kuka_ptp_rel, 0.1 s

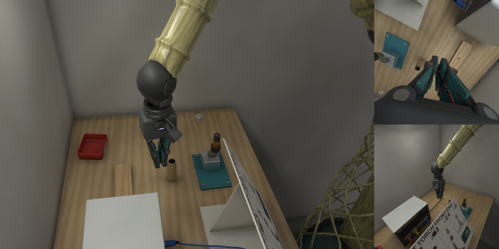R joints 134 24 9 96 -34 -43 -60, 780 -357 178, -1 0 -100, 97 -25 -1, 7. Torso joints 750. Base. Camera 1077 177 785, -45 -63 -63, -83 56 4

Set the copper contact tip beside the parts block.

PTP_REL {A1 -2.50, A2 -0.67, A3 0.66, A4 -3.92, A5 1.56, A6 -1.31, A7 1.08}
GRIP(0.0)
